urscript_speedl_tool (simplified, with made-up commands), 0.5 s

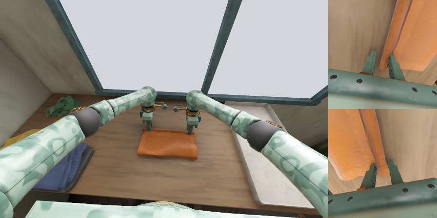R 141 600 345, -2 96 -27, 5 27 96, 28. L -81 600 369, -1 96 -28, -6 -28 -96, 28. Base. Head 3 50. Camera 1403, 0 77 64, 100 0 0

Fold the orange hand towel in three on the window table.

right: speedl(in_tool([0.000, 0.000, 0.008, 0.00, 0.00, 0.00]), a=5)
right: rq_move(190)
left: speedl(in_tool([0.000, 0.000, 0.005, 0.00, 0.00, 0.00]), a=5)
left: rq_move(189)
set_base([0.000, 0.000, 0.000])
set_head([0.00, 0.00])
